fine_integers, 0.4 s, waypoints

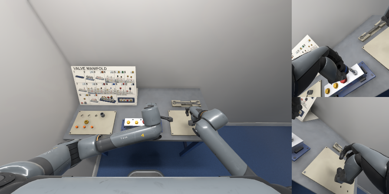R 434 -270 147, -1 0 -100, 100 1 -1, 16, tips 17 24 107, 26 69 109, 6 44 75, -13 40 66. L 449 -41 162, 0 0 -100, -100 3 0, 28, tips 17 -24 123, 25 -68 125, 6 -68 124, -13 -42 57. Base. Head 0 52. Camera 126 -1 752, 62 0 -78, 0 -100 0
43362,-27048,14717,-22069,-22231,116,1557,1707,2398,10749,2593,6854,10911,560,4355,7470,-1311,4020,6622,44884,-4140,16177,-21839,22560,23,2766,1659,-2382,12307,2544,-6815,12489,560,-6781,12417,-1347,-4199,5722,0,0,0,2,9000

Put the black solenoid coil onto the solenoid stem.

43323,-26972,14732,-22067,-22233,112,1610,1706,2390,10750,2608,6856,10907,560,4361,7394,-1326,4018,6632,44844,-5666,15494,-22231,22147,-134,1284,1858,-4225,11819,2446,-5739,12198,560,-5918,12119,-1325,-4121,5788,0,1,0,18,8995
